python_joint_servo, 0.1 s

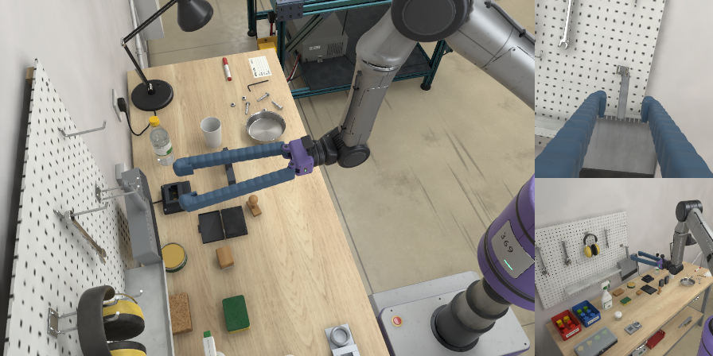R joints 29 54 121 -31 -84 -2, 935 -269 399, 100 2 -4, 2 -100 7, 70. Torso joints 380. Camera 873 354 1270, -12 -56 -82, -97 23 -1
arm.servo_j([0.511, 0.946, 2.119, -0.534, -1.462, -0.036])
arm.gripper.move(0.070)
torso.move(0.380)

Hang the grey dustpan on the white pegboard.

finish()
